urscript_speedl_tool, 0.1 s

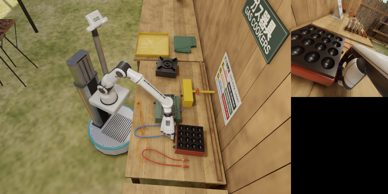R 199 1364 643, 26 96 -5, -21 1 -98, 2, tips 21 49 154, 26 81 156, 10 64 89, -14 61 79, -31 59 72. Base. Camera 2212, -2 80 60, 100 2 0

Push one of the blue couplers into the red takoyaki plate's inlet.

speedl(in_tool([0.007, -0.003, 0.010, 0.00, -0.16, 0.05]), a=5)
rq_move(255)
set_thumb([0.000, 0.000, 0.000])
set_index([0.000, 0.000, 0.000])
set_middle([0.000, 0.000, 0.000])
set_ring([0.000, 0.000, 0.000])
set_little([0.000, 0.000, 0.000])
set_base([0.000, 0.000, 0.00])
